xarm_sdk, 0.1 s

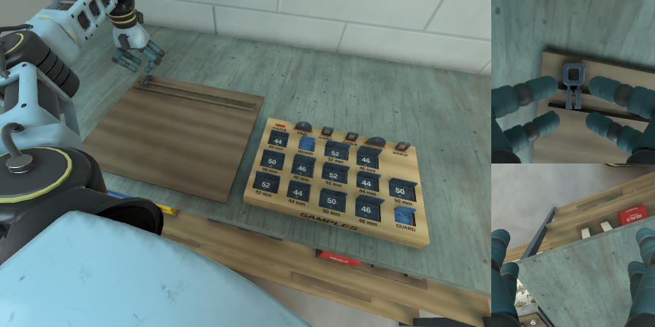R 332 -370 186, 0 0 -100, 0 100 0, 112, tips 19 -66 131, 19 66 131, -19 66 131, -19 -66 131. L 433 649 42, 0 0 -100, 52 -85 0, 23, tips 18 19 109, 19 -19 109, -19 -20 109, -19 19 109. Base. Head 36 56. Camera 110 42 464, 45 33 -83, 59 -81 0
right.set_servo_cartesian([332.1, -370.2, 186.3, -179.9, -0.1, 180.0])
right.set_gripper_position(850)
right.move_thumb(18.6, -65.9, 131.1)
right.move_index(18.6, 65.7, 131.2)
right.move_middle(-18.6, 65.7, 131.2)
right.move_ring(-18.6, -65.7, 131.2)
left.set_servo_cartesian([433.1, 648.6, 42.5, -179.9, 0.0, 31.3])
left.set_gripper_position(172)
left.move_thumb(18.4, 19.4, 109.2)
left.move_index(18.6, -19.5, 108.8)
left.move_middle(-18.6, -19.5, 109.2)
left.move_ring(-18.6, 19.3, 109.1)
base.move(0.0, 0.0, 0.0)
head.move(36.0, 55.9)

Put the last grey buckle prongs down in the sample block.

right.set_servo_cartesian([332.3, -370.2, 186.2, -180.0, -0.1, 180.0])
right.move_thumb(18.6, -65.8, 131.2)
left.set_servo_cartesian([433.3, 648.6, 21.8, -180.0, -0.1, 31.3])
left.set_gripper_position(170)
left.move_thumb(18.4, 19.1, 109.5)
left.move_index(18.6, -19.6, 109.2)
left.move_middle(-18.6, -19.9, 109.6)
left.move_ring(-18.6, 19.5, 109.5)
base.move(0.0, -0.1, 0.0)
